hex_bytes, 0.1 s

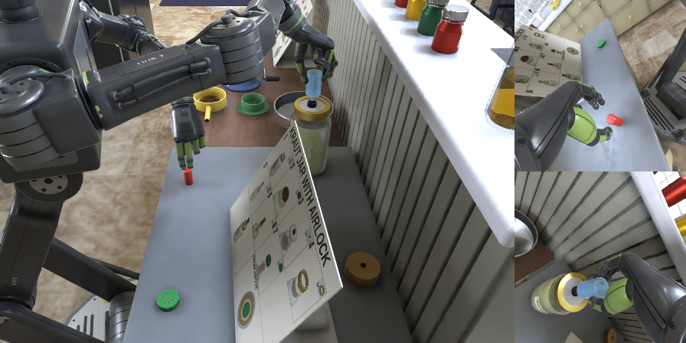R 144 458 911, 8 98 -18, 96 -3 29, 30, tips 15 22 125, 24 67 126, 6 66 125, -10 43 56, -22 42 51. L -189 652 836, 0 100 0, -24 0 97, 44, tips 15 -18 124, 23 -78 126, 6 -77 125, -10 -40 66, -21 -39 59. Base. Camera 1540, 0 64 77, 100 0 0

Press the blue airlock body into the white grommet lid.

807802804800800800DA3800800800800800800800800800800800800800800800800800800800800800864800800800800800800800800800800800800800800800800800800
